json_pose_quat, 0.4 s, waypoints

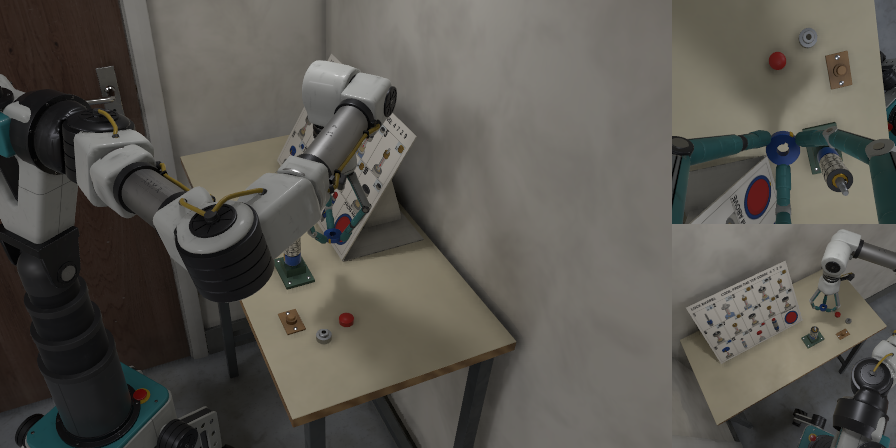R 265 -508 140, 1 0 -100, -18 98 0, 28, tips 0 -21 198, 17 10 199, -18 10 199. Base. Camera -524 -985 875, 68 40 -61, 51 -86 0
{"arm": {"position": [0.265, -0.508, 0.140], "rotation": [0.005, -0.091, 0.996, -0.002], "gripper": 0.028, "thumb": [0.000, -0.021, 0.198], "index": [0.017, 0.010, 0.199], "middle": [-0.018, 0.010, 0.199]}, "base": [0.000, 0.000, 0.000]}

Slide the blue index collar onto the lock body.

{"arm": {"position": [0.265, -0.467, 0.146], "rotation": [0.003, 0.080, 0.997, 0.000], "gripper": 0.013, "thumb": [-0.001, -0.010, 0.196], "index": [0.004, 0.002, 0.195], "middle": [-0.003, 0.000, 0.193]}}
